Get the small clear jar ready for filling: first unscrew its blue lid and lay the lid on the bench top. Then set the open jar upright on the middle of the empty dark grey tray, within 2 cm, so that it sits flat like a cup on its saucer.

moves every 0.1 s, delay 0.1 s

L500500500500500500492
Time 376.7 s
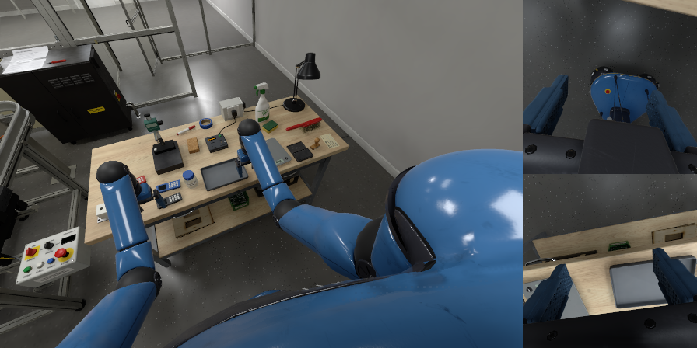C552 R489671386500600500409500458094e521636316 L393671337500600500591500542094e425638269

L501500501501500500500
R499500501501500500500 L501501503502500501500
R497501504502500501500 L503504506504500502500
R495502506502500501500 L504506509506500503500
R494502509503500501500 L505509513508500504500
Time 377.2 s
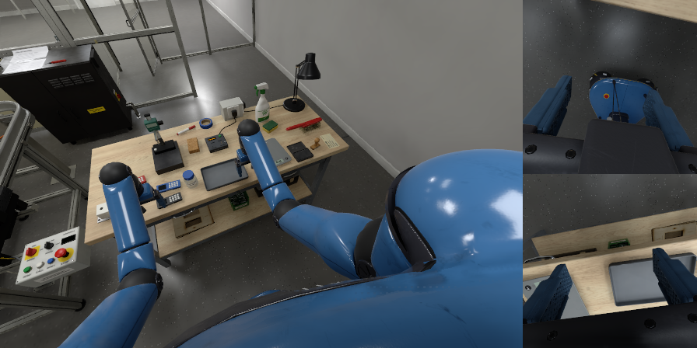C552 R487672387499600502409500458094e521635317 L394673340497600506591500542086e426639267

R493503512504500502500 L506512517511500505500
R492504513505500503500 L508514520513500506500
R491505514506500503500 L509516522514500506500
R490505514506500503500 L510517524515500507500
R490504514506500503500 L510517525516500507500
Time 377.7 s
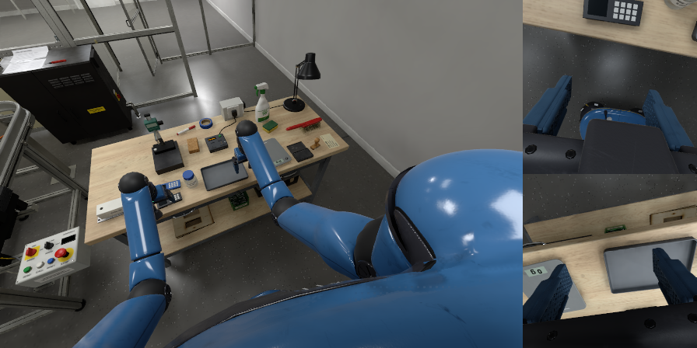C552 R483674395495599511409500458094e519634318 L398681352486595529591500542086e432643261

R490504515506500502500 L511516525516500507500
R490504515506500502500 L510515524515500507500
R489504515506500503500 L510515524515500507500
R489505516506500503500 L510515524516500507500
R490505516506500503500 L510514524516500507500
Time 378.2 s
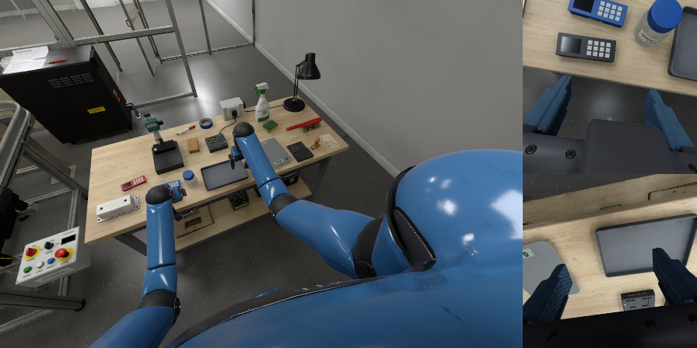C552 R477677403490597522409500458094e518632320 L404690365474580554591500542086e438646256

R491504515506500503500 L511515523516500507500
R491504514506500503500 L511516523515500507500
R490504515506500503500 L510515522515500507500
R491503515506500502500 L510512521515500507500
R492503513506500502500 L510512520514500506500
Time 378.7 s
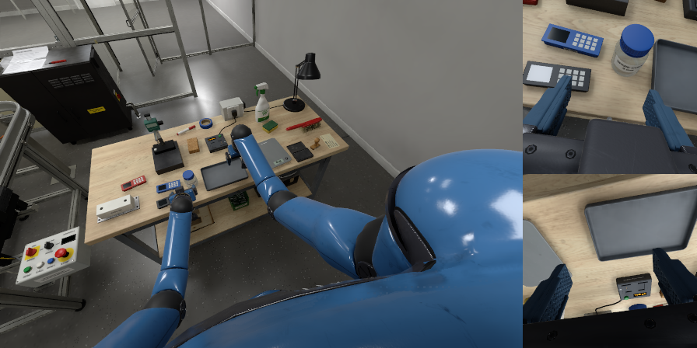C552 R472679411486594531409500458094e517631321 L409698377466560572590500543086e440646257

R493503511505500502500 L509510518512501505500
R494502509504500502500 L508508514509501504500
R495501506 L506505510507500503500
R497501503501500501500 L504503506504500502500
R499500502 L502501503502500501500
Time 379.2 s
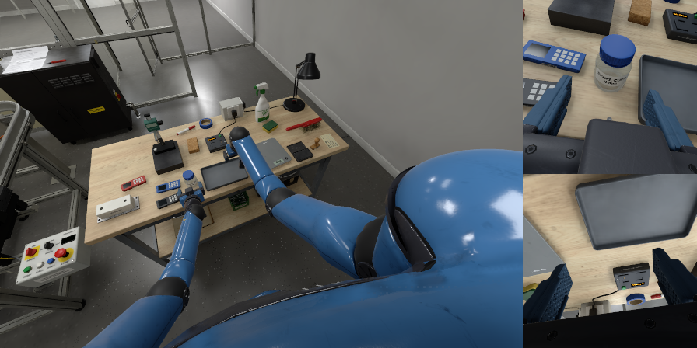C552 R468681416483591538409500458094e515629322 L413702385462543582591500542086e442643264

R500501500501500500500
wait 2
R500499500
hold
R500499500
Re500503500 Le500505497
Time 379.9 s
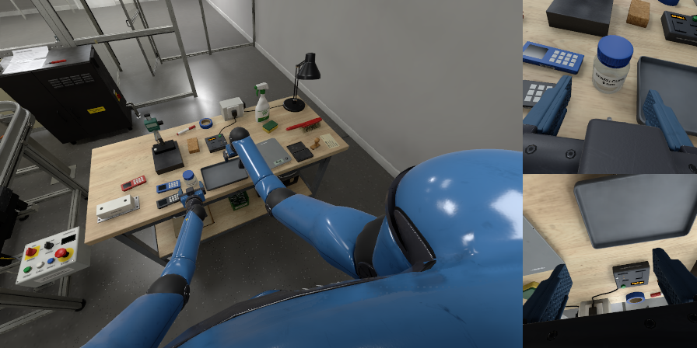C552 R468681416483591539409500458094e515629322 L413702385462542582591500542086e442642265

hold
Re500507500 Le500510495
Re500509501 Le500512494
Re500510501 Le500514494
R500498500e500509501 L500498500e500513494
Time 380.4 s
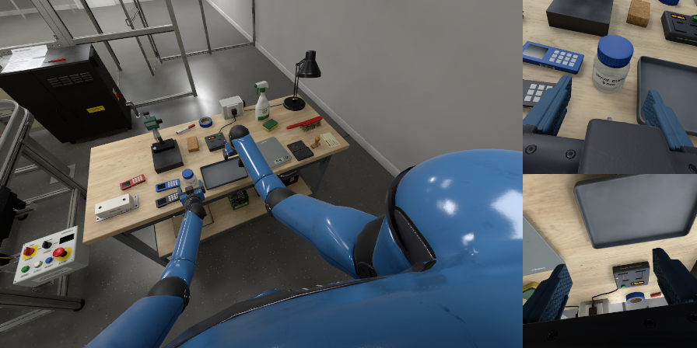C553 R471681410482591538410500457094e519633316 L417703378461542582590500543086e447648256

Re500511501 Le500515494
Re499512502 Le500517494
Re499513502 Le500518494
Re499514502 Le500519495
Re499515503 Le500520495
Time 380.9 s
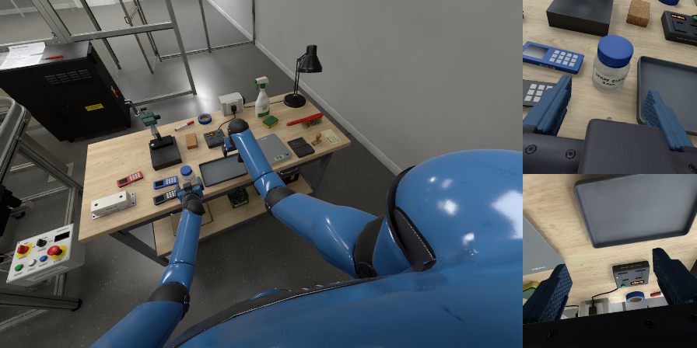C553 R465670411483591539409500459094e511629318 L410692381462542582591500542086e439647255

Re499515503 Le500520495
Re499515504 L500499500e500521496
Re498516504 Le500521496
Re498516504 Le500522497
Re498515505 Le500521498
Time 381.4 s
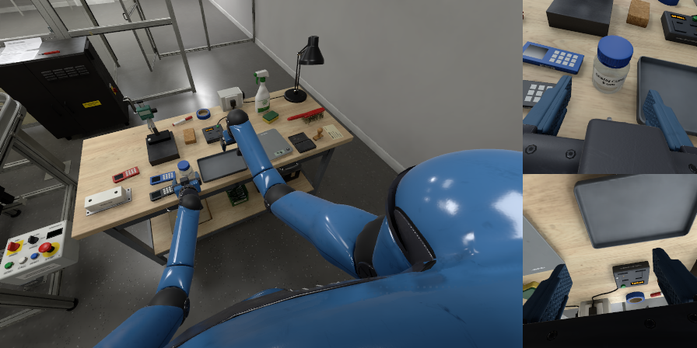C553 R470660412483591539409500459094e515629321 L415682381462542582591500542086e444649254

Re498515505 Le500521498
Re498515505 Le500521499
Re498514505 Le500521500
Re497514505 Le500520500
Re497513506 Le500520501
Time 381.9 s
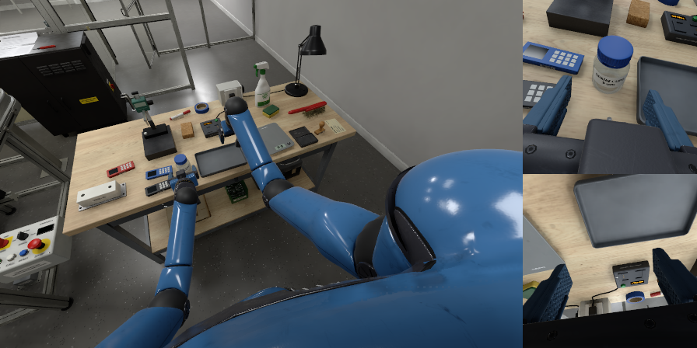C553 R468649415483591539409500459094e512624325 L413671384462542582591500542086e441647256

Re497513506 Le500520501
Re497513506 Le500520502
Re497513506 Le500520502
Re497512506 Le500519503
Re497512506 Le500518503
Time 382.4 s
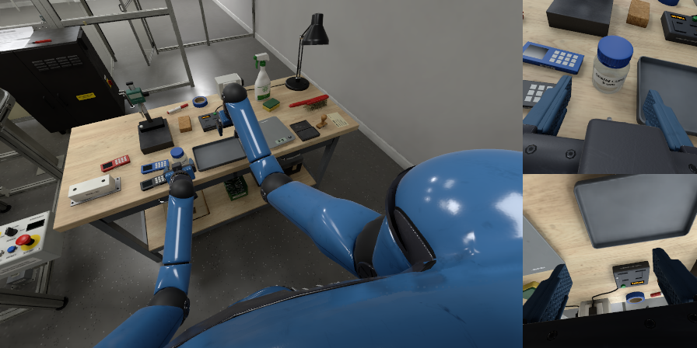C553 R474639416483591539409500458094e516623330 L418660385462542582591500542086e448650258

Re497511506 Le499518504
Re497511506 Le499518504
Re497511506 L500500500e499518504
Re497510506 Le499518505
Re497510506 Le499518505
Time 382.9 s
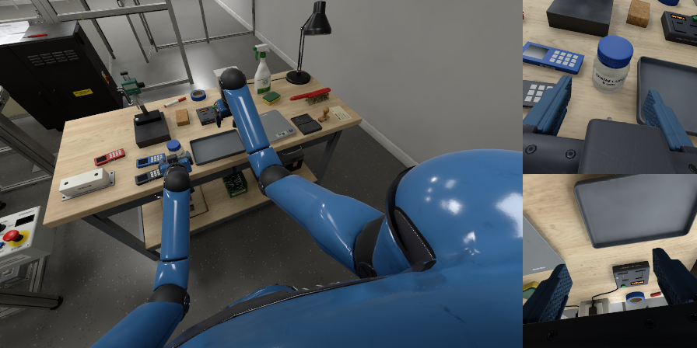C553 R472626413483591539409500458094e514617331 L417648382462542582591500542086e447647258

Re497510506 Le499517506
Re497510506 Le499517506
R500500500e498508506 Le499515506
Re498507505 Le499512505
Re498505504 Le499510504
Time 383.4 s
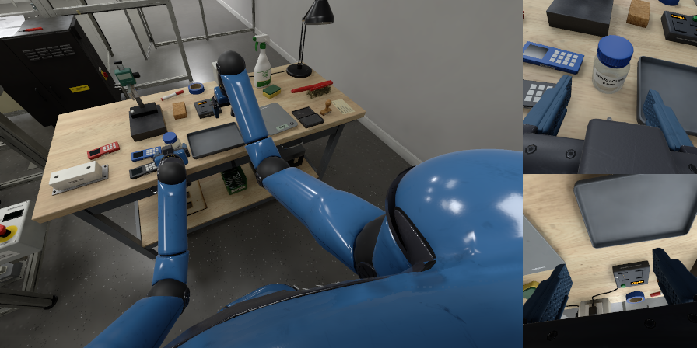C553 R470617412483591539409500459094e508612332 L414638381462542583591500541086e442646260

Re499505503 Le499509503
Re499504503 L500500500e499508503
Le500506502
R500501500
Re500502501 Le500504501
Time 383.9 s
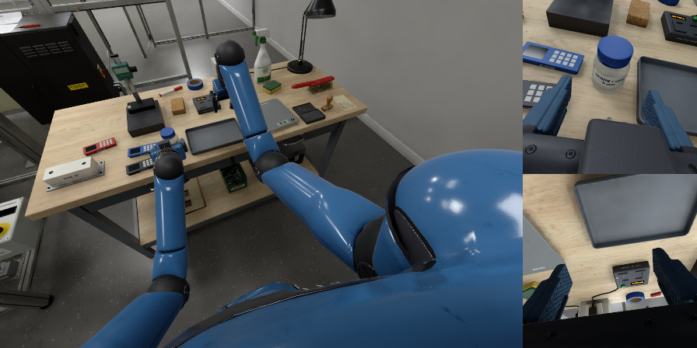C553 R469612413483591539409500459094e508609335 L414634383462542582591500542086e442645263

L500501499
hold
hold
hold
L500501501500500500494
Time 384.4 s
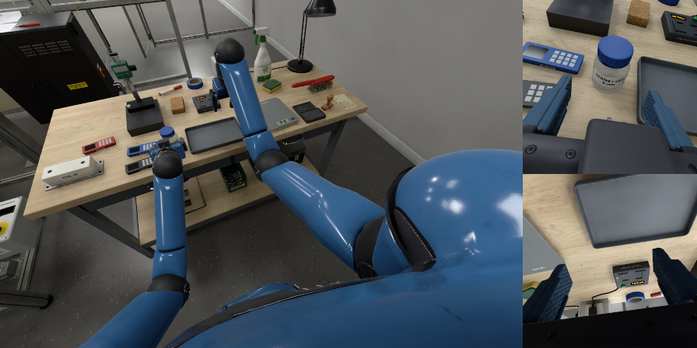C553 R471612416482591538409500458094e510609338 L416633385461542582590500543086e445645266

L500502503
L498504505
L497505507
L496506509
L494508511
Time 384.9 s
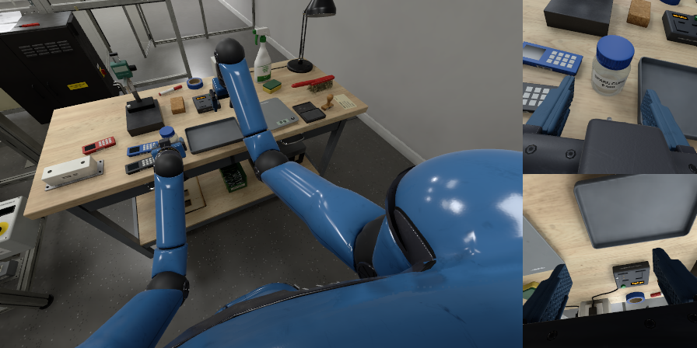C553 R470612416482591538409500458094e510609338 L414636388461542582590500543080e445644268

L493509514501500500500
L494511516
L494511517
L493510517
L493511517501501500500
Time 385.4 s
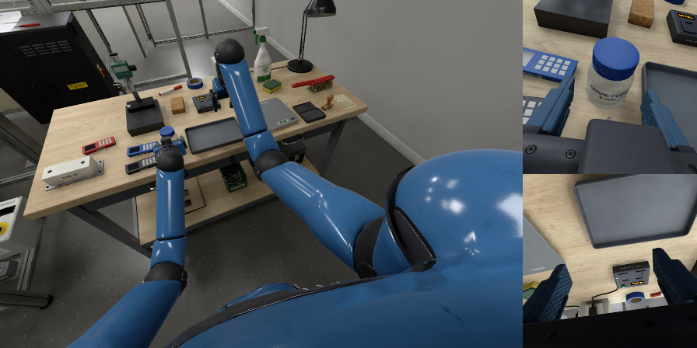C553 R471612416482591538409500458094e510609338 L410642397461542582590500543080e443640273

L493511516
L494510515
L495508513
L496507510
L496505508
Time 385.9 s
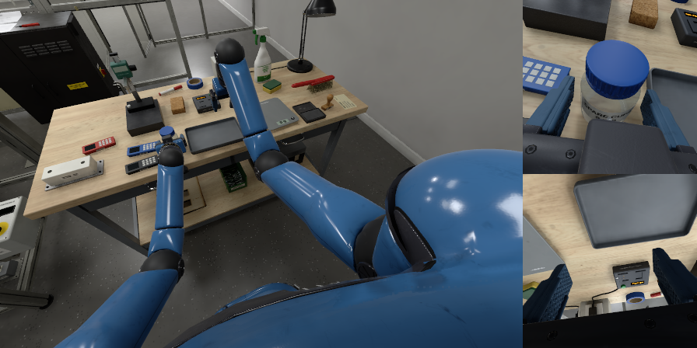C553 R471612416482591538409500458094e510609338 L407647405462541583591500542080e441636278

L497504505
L498502503
hold
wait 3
L500500500500500501460
L500500500500500501460
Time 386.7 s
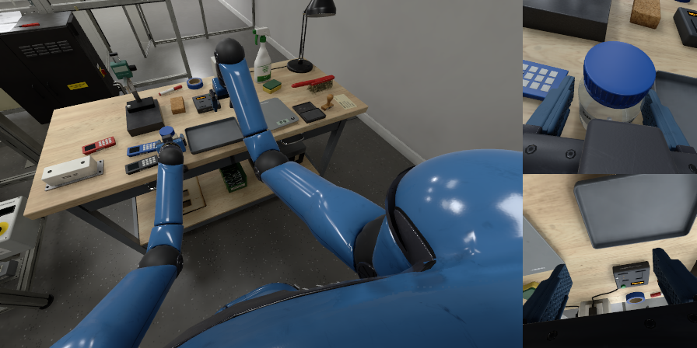C553 R470612416482591538409500458094e510609338 L406648407462541583591500542080e440635280

L501499500500500500460
hold
hold
L500500499500500500460
L500500499500500500490
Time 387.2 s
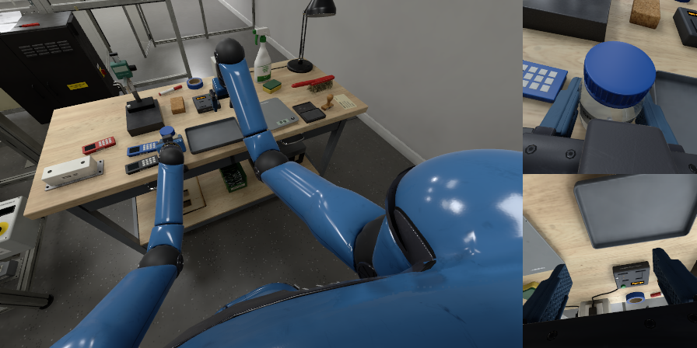C553 R471612416482591538409500458094e510609338 L406648407462541583591500542063e441635280

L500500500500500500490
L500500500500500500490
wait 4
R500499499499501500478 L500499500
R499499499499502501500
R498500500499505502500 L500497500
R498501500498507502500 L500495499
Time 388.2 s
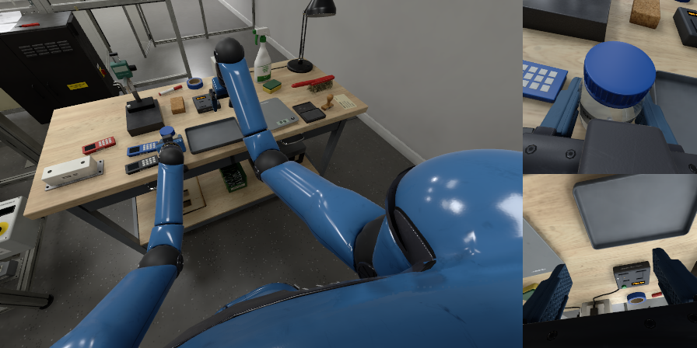C553 R470612416482591538408499460091e510609338 L406648407462541583591500542063e441635280

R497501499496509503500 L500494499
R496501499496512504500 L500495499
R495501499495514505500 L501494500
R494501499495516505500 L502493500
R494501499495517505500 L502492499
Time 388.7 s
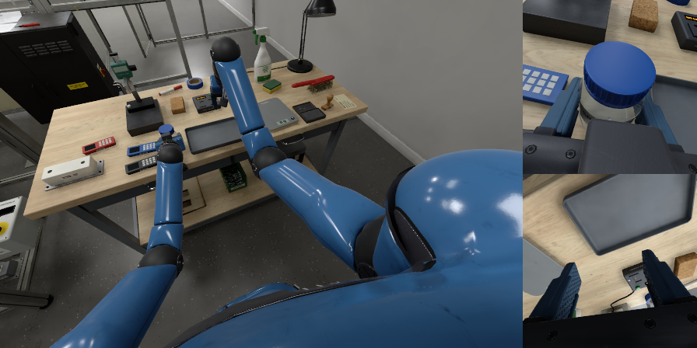C553 R468613416484593534402489485072e508606339 L407645407462541583591500542063e441635280

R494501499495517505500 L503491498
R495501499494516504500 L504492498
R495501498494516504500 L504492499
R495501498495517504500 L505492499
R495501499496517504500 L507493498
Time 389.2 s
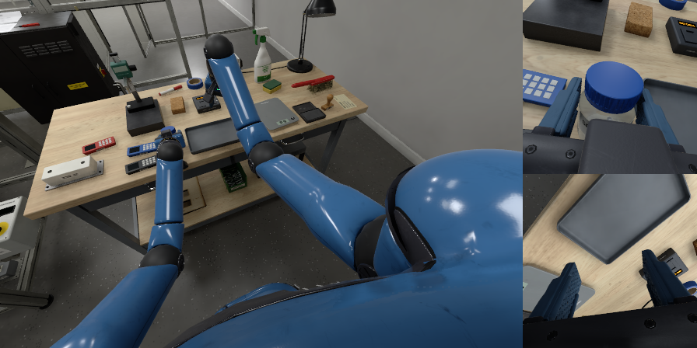C553 R465614415487595529404481519072e506602340 L409640406462541583591500542064e441635280

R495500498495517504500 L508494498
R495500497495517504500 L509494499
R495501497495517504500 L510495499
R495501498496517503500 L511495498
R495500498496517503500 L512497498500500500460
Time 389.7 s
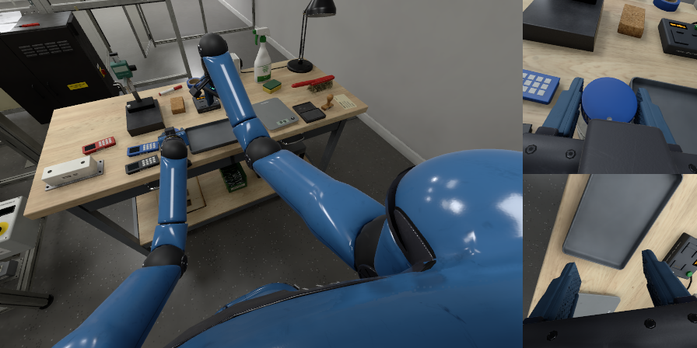C553 R462615414489597524417478551072e504598340 L414638405461541583591500542057e444635280

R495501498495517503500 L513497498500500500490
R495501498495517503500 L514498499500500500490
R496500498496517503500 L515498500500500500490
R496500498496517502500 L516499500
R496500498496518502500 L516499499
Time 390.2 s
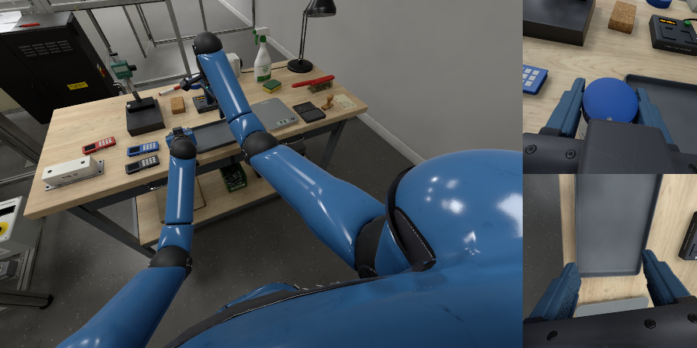C553 R459615413491598518439480577072e502594341 L422637405461541583591500542057e447636280

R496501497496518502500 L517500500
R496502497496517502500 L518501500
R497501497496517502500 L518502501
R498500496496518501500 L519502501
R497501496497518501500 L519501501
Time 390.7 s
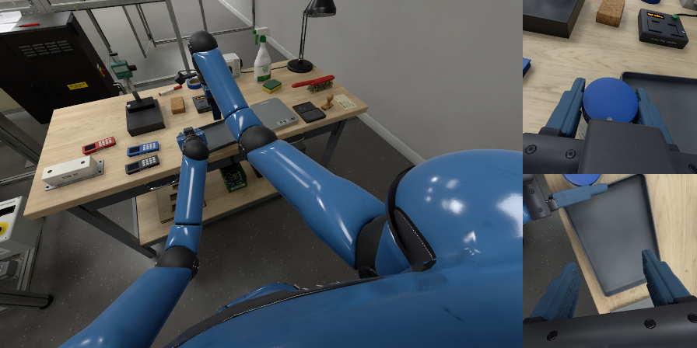C553 R457616411494599513470486594072e500590342 L431638405461541583591500542057e451636280

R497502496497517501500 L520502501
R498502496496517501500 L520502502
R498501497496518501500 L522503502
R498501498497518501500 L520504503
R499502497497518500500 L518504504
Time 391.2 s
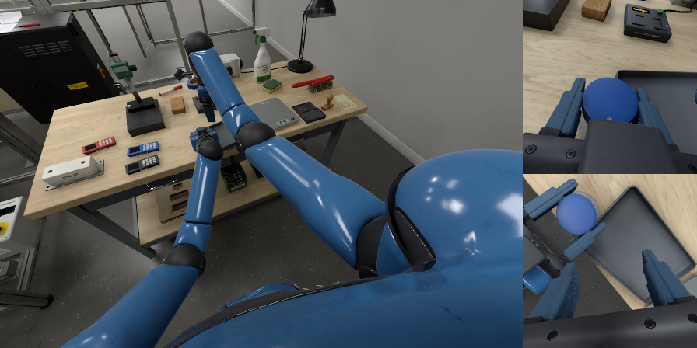C553 R456617409496600508504492600072e499587342 L442638407461540583591500542057e456634281

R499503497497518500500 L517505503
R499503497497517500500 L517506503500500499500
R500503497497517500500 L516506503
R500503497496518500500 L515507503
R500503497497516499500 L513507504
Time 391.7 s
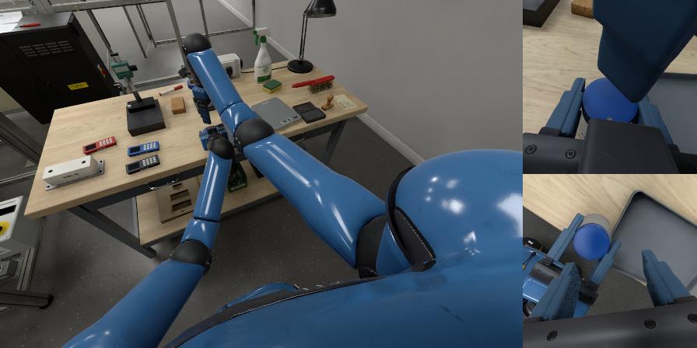C553 R456619407498600503537498593072e498585342 L450638408461540583590501543057e460632283

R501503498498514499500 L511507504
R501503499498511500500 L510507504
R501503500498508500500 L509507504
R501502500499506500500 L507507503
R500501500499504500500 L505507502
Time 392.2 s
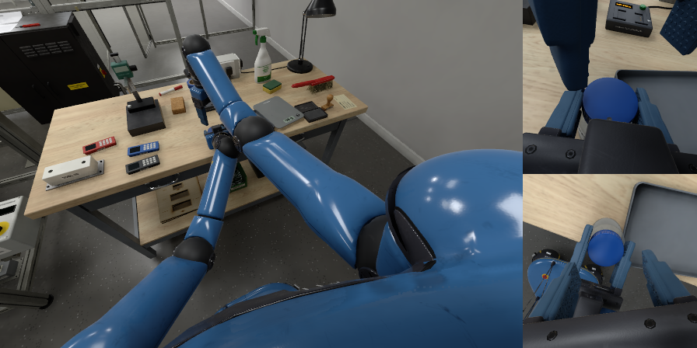C553 R456619406500600501555500584072e498584343 L453638410461540583590501543057e462631285

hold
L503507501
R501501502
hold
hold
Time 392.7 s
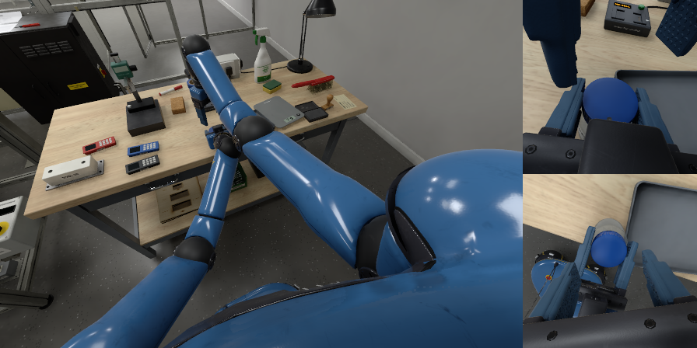C553 R456620406500600500556500583072e498584343 L454638410461540583590501543057e462631285

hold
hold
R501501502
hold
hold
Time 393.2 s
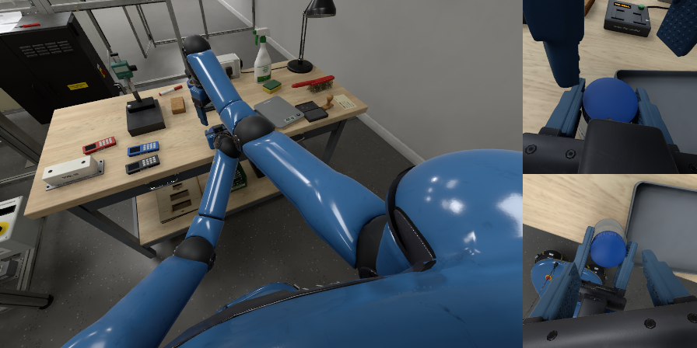C553 R456620406500600500556500583072e498583343 L454638410461540583590500543057e462631285

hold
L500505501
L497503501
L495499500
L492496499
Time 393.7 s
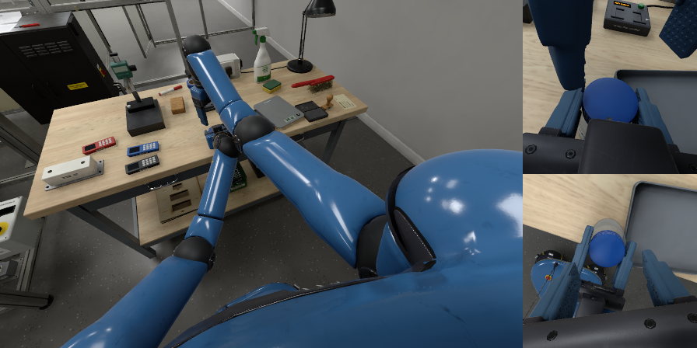C553 R456620407499600500556500583072e498583342 L453638410461541583591500542057e461631284

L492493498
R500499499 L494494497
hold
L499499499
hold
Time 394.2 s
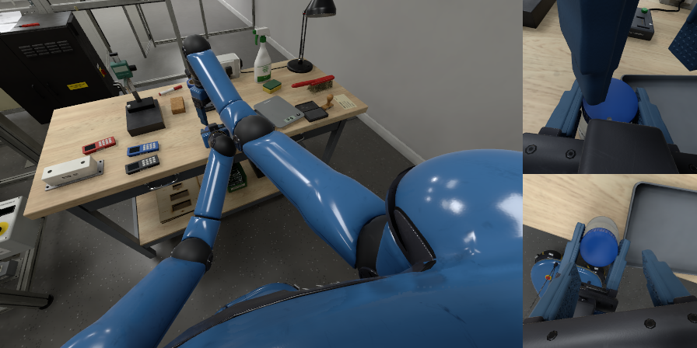C553 R456620406500600500556500583072e498583342 L450636409461541583591500542057e460632284

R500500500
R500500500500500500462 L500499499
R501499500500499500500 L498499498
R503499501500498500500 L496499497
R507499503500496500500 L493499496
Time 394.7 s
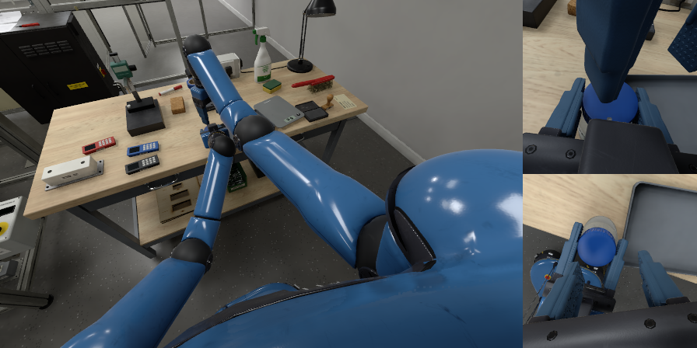C553 R456620406500600500555501584049e498583342 L450636408461541583591500542057e460632283

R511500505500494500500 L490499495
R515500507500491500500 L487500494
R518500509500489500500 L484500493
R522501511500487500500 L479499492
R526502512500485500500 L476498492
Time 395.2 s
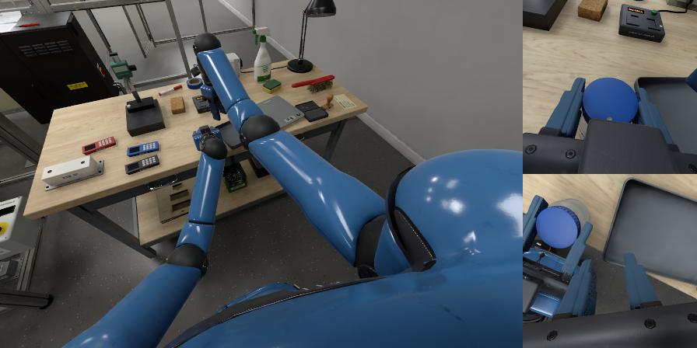C553 R465620411500600500538501592034e503585345 L441636404461541583591500542057e456635280

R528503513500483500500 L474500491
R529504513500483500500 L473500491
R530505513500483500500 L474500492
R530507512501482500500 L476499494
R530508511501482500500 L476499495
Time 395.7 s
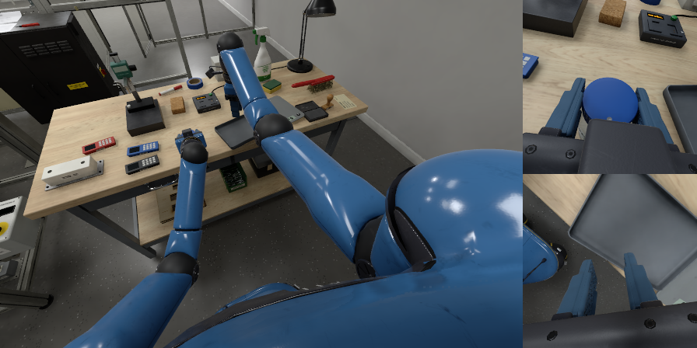C553 R481623418499600500506500600034e512588348 L427636400461541583591500542057e450638276

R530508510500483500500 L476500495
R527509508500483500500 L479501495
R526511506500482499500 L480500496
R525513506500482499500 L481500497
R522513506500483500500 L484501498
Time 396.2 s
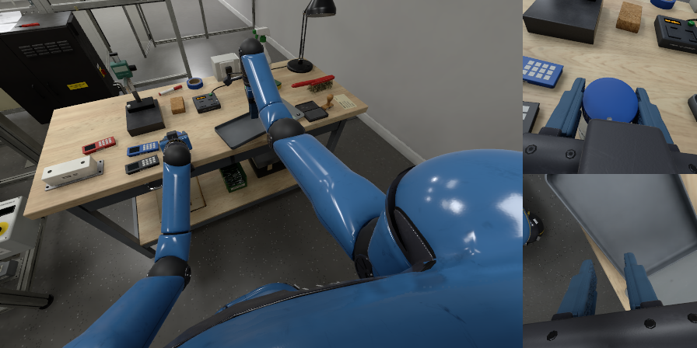C553 R496629423500600500472500596034e520592350 L415636398461541583591500542057e445640274

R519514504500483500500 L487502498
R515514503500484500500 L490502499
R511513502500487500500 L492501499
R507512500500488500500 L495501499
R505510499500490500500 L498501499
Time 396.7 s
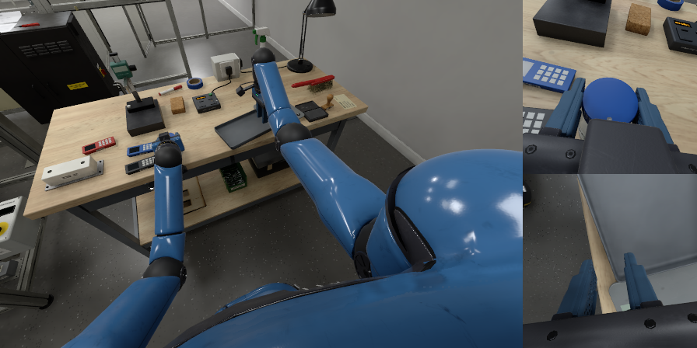C553 R504636425500600499446500584034e524596350 L410637397461541583591500542057e442640274

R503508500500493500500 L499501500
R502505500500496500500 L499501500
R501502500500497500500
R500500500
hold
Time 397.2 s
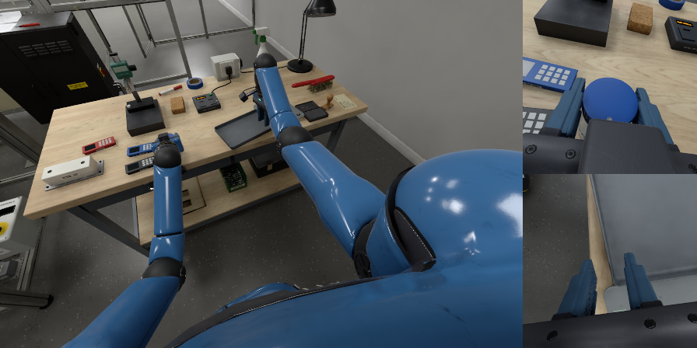C553 R505639425500600499439500579034e525597350 L410638397461541583591500542057e442640274

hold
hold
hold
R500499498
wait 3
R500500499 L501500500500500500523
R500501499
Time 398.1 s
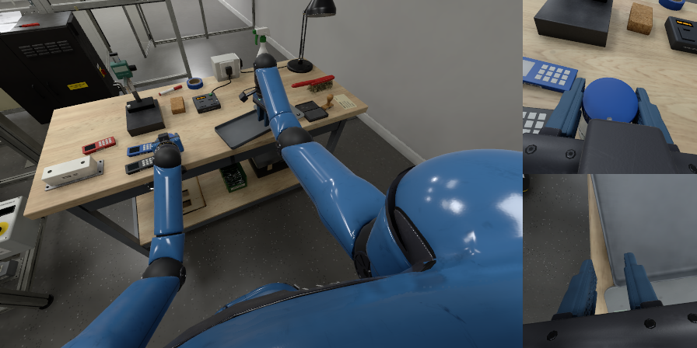C553 R505639425500600499439500580034e525598350 L410638397461541583591500542057e442640274

R500503499
R500504499 L500499499
R500506499
R500508500
R501509499
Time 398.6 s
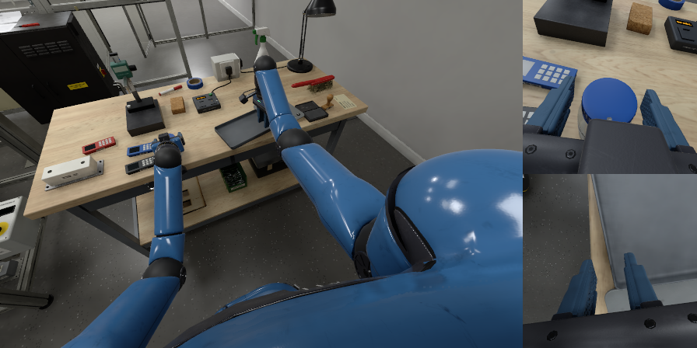C553 R505641424500600499439500580034e525599349 L410638397461541583591500542080e442640274

R501510499500501500500 L500500500
R500511499 L500502500
R500511499 L500504500501500501500
R500511499 L499509500502500501500
R501510499 L499512500502500501500
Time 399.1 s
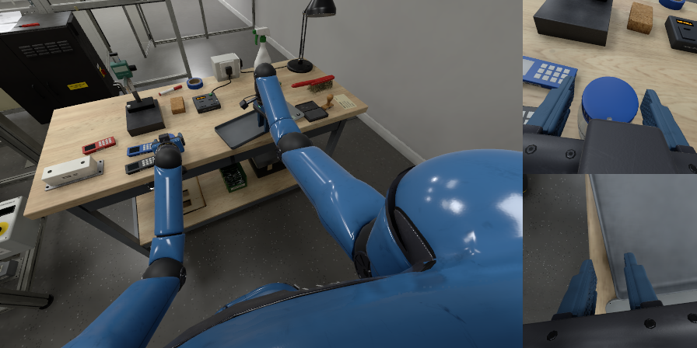C553 R505647424500600499440501580034e525602348 L410639397461539583591500542080e442641273

R501510499 L500514500502500501500
R500509499 L500514500502500501500
R500507499 L500515500502500501500
R500505500 L500513499503500501500
R500503500 L500509499
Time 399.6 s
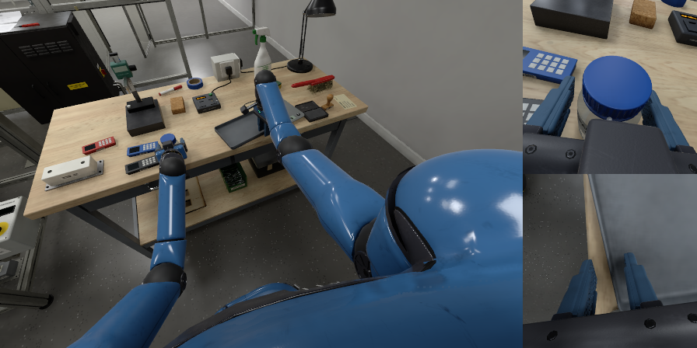C553 R505652423500600499440501580034e525604347 L409647398460536585591500542080e443643270

R500501500 L501505500
hold
hold
hold
R500500499500500500466 L500500499500500500460
L500500499500500500460
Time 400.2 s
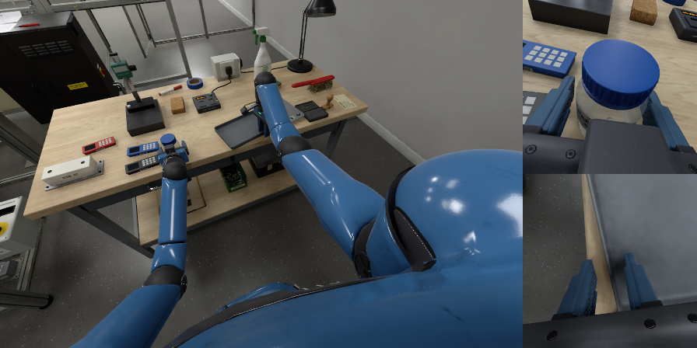C553 R505653424500600499440500580034e525604347 L410649397460534585591500542080e443643269

L500499500500500500460
L500499500
L500500500500500500460
L500500499500500500490
L500500499500500500490
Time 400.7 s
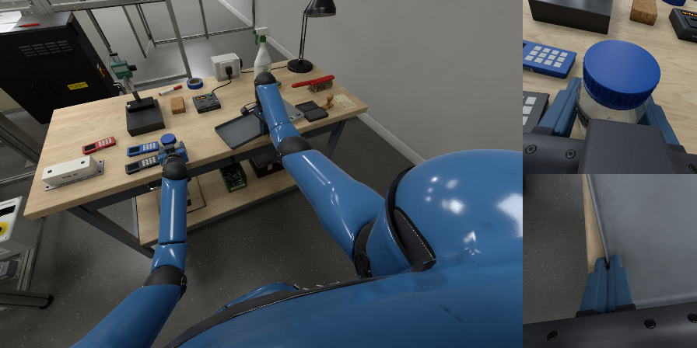C553 R505653423500600499440500580002e525604347 L410649397460534585591500542065e443643269

L500500500500500500490
hold
hold
hold
hold
